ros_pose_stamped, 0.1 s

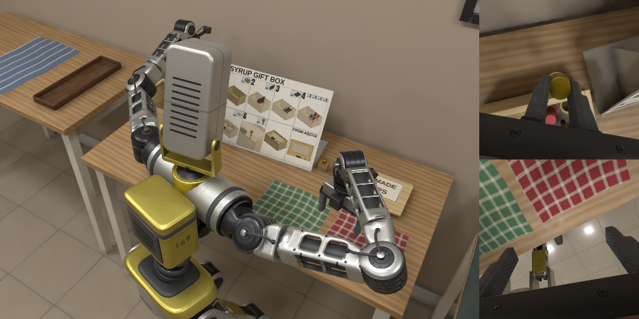R 320 -278 190, 0 0 -100, 0 -100 0, 110. L 535 553 213, 37 -5 -93, -16 -99 0, 23. Base. Camera -434 -689 1150, 50 54 -67, 73 -68 0
right_pose: {position: {x: 0.3199, y: -0.2778, z: 0.1905}, orientation: {x: 1.000, y: -0.001, z: 0.001, w: 0.001}}
right_gripper: {position: 0.1100}
left_pose: {position: {x: 0.5346, y: 0.5529, z: 0.2129}, orientation: {x: 0.978, y: -0.077, z: 0.192, w: 0.013}}
left_gripper: {position: 0.0225}
base: {forward: 0.0000, left: 0.0000, turn_left: 0.000}

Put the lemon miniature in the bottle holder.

right_pose: {position: {x: 0.3199, y: -0.2777, z: 0.1910}, orientation: {x: 1.000, y: -0.001, z: 0.001, w: 0.001}}
left_pose: {position: {x: 0.5252, y: 0.5461, z: 0.2139}, orientation: {x: 0.969, y: -0.154, z: 0.190, w: 0.028}}
left_gripper: {position: 0.0005}
